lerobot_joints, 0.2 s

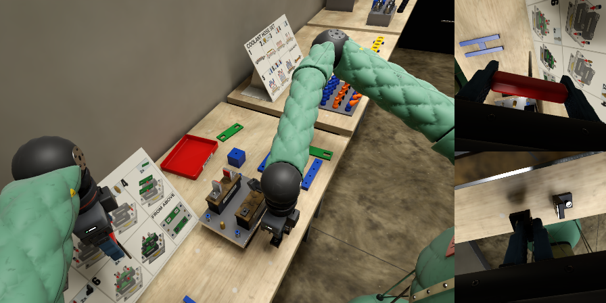R joints 107 22 -97 126 -78 81 -78, 508 77 87, 0 -1 -100, -1 -100 1, 10. L joints 135 51 -123 99 -63 90 105, 755 349 279, 0 0 -100, 91 -42 0, 83. Torso joints 479. Base. Camera 376 408 738, 45 -56 -70, -83 -54 -11
{"right_j1.pos": 106.8, "right_j2.pos": 22.4, "right_j3.pos": -97.0, "right_j4.pos": 126.0, "right_j5.pos": -77.8, "right_j6.pos": 81.2, "right_j7.pos": -77.9, "right_grip.pos": 9, "left_j1.pos": 135.3, "left_j2.pos": 51.0, "left_j3.pos": -122.8, "left_j4.pos": 99.2, "left_j5.pos": -63.3, "left_j6.pos": 90.2, "left_j7.pos": 105.4, "left_grip.pos": 76, "t1.pos": 479.5, "forward.pos": 0.0, "left.pos": 0.0, "turn_left.pos": 0.0}

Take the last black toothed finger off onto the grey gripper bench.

{"right_j1.pos": 105.1, "right_j2.pos": 22.3, "right_j3.pos": -98.7, "right_j4.pos": 126.6, "right_j5.pos": -80.5, "right_j6.pos": 80.0, "right_j7.pos": -77.1, "right_grip.pos": 0, "left_j1.pos": 135.2, "left_j2.pos": 51.0, "left_j3.pos": -122.8, "left_j4.pos": 99.2, "left_j5.pos": -63.3, "left_j6.pos": 90.2, "left_j7.pos": 105.4, "left_grip.pos": 55, "t1.pos": 480.3, "forward.pos": -0.1, "left.pos": 0.1, "turn_left.pos": 0.0}
